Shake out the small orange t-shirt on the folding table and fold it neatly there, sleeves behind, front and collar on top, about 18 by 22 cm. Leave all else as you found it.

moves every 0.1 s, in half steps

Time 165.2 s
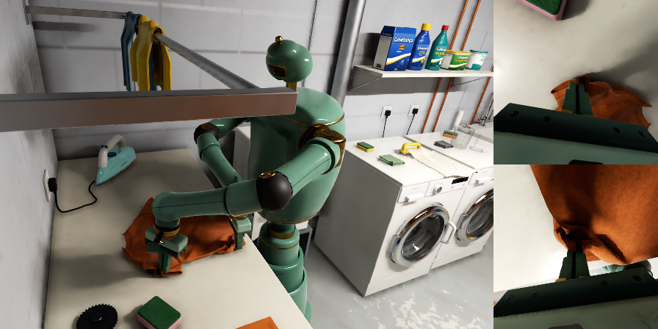C525 R506680473508600503467500594004e471607534 L453677438493600497409495541004e521594422

R506490509499496496500 L507494499500506500500
R507484507499494496500 L508492497500506500500
R508482506499494496500 L509492494501506499500
R513486507 L508494497501506499500
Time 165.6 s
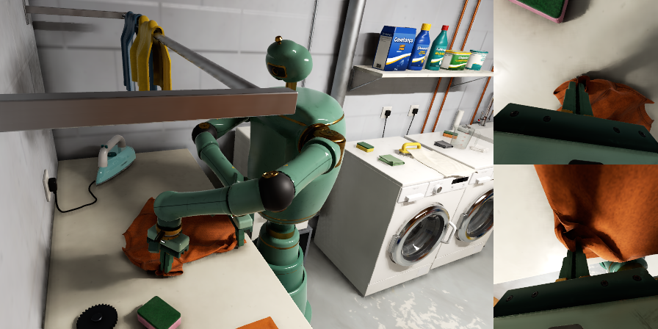C525 R507677474510599502464502593004e469607536 L455675438493600498411495545004e523593421

R517492511 L508494497499506499500
R518496513 L508494497499508499500
R518496513501500499500 L508492497500508500500
R517498511 L508494497500506500500
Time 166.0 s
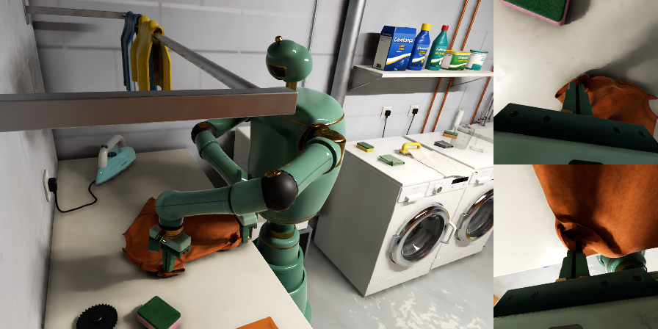C525 R511676476511599502463502593004e469607536 L456674437494600497413496549004e524592420

R517498511 L508494497500506500500
R515498513 L508494497500506500500
R515496513 L507494496500506500500
R511496509
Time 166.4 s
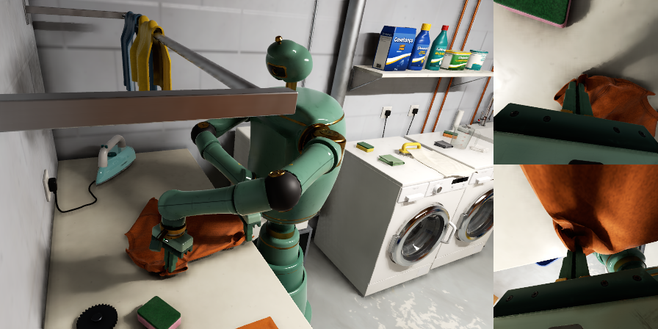C525 R514675479511599503463502593004e468607536 L458673436493600498416496554004e526591418

hold
hold
R500500500
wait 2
R501498501497500500500 L496494501500502500500
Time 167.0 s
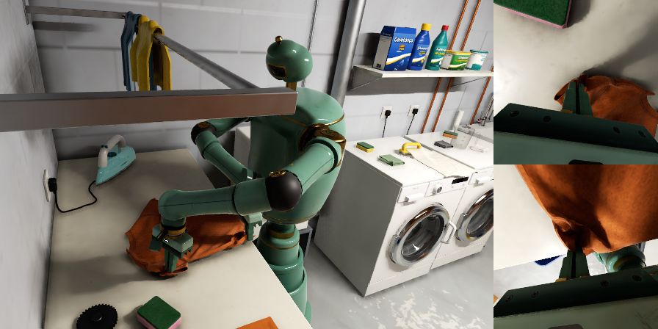C525 R515675479511599503463502593004e468607536 L458673436494600498416496554004e526591418

R501496504 L489490500499504499500
R501494504496500499500 L484488501499504499500
R503494503 L486488503500504500500
R503494503497502497500 L489488503499504501500
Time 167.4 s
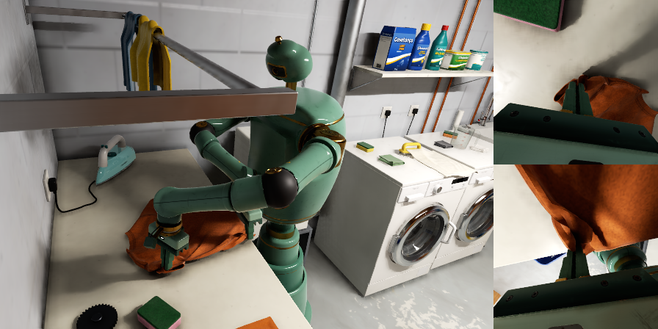C525 R515674480512599500463504593004e467607537 L455671436494600498417496556004e524590420

R503494503497502497500 L489488503499504501500
R501494501496500499500 L487488501500504500500
R501494501496500499500 L487488501500504500500
R503494503 L487488501499504499500
